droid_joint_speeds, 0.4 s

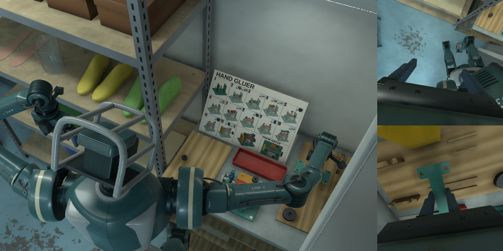R joints 50 80 -63 54 -87 76 -94, 356 -688 78, 0 0 -100, -91 40 0, 27. L joints 130 60 -75 128 -40 112 -118, 229 220 432, 0 0 -100, -34 -94 0, 110. Torso joints 382. Base. Camera -482 -262 1421, 62 6 -79, 6 -100 -2

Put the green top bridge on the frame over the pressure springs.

[0.00, -0.01, 0.00, -0.01, 0.00, 0.00, -0.01, 0.99, 0.00, -0.01, 0.00, 0.00, 0.00, 0.00, 0.01, 0.00, 0.000, 0.072, 0.135, -0.113]
